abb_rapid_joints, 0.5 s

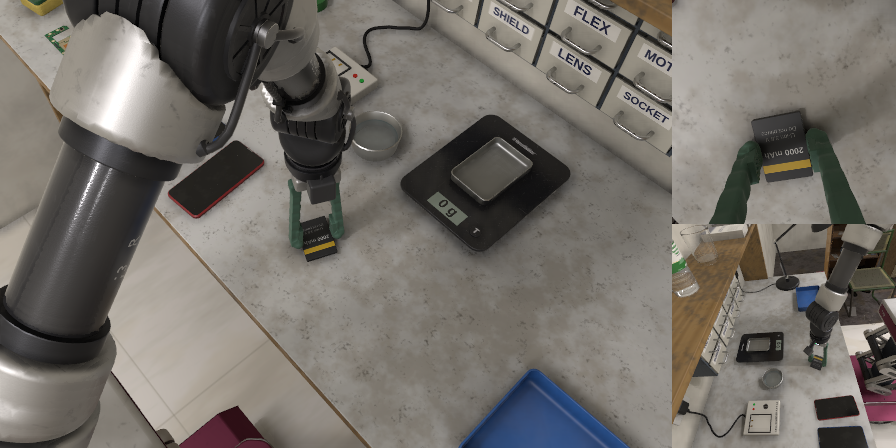R joints -11 40 10 113 -15 27 -33, 490 156 20, 0 0 -100, 91 -42 0, 42. Torso joints 190. Camera 179 -234 808, 36 41 -84, 75 -67 0
MoveAbsJ [-11.0,40.4,10.4,112.7,-15.2,27.3,-32.6], vmax, fine, tool0;
g_MoveTo 42.0;
Set_torso [190.1];

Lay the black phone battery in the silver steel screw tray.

MoveAbsJ [-11.0,39.2,10.6,113.0,-15.1,28.1,-32.5], vmax, fine, tool0;
g_MoveTo 41.0;
